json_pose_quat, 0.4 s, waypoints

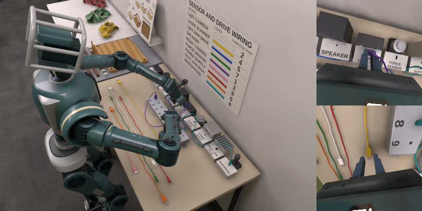R 425 -204 52, -2 -2 -100, 98 17 -2, 25. L 634 -1 85, 49 0 -87, -1 -100 -1, 9. Base. Camera -12 -936 1167, 33 64 -70, 89 -46 0
{"right": {"position": [0.425, -0.204, 0.052], "rotation": [0.004, -0.643, -0.766, 0.013], "gripper": 0.025}, "left": {"position": [0.634, -0.001, 0.085], "rotation": [0.003, -0.967, 0.005, -0.255], "gripper": 0.009}, "base": [0.000, 0.000, 0.000]}

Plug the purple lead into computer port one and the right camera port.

{"left": {"position": [0.638, -0.001, 0.066], "rotation": [0.002, -0.967, 0.005, -0.255], "gripper": 0.000}}
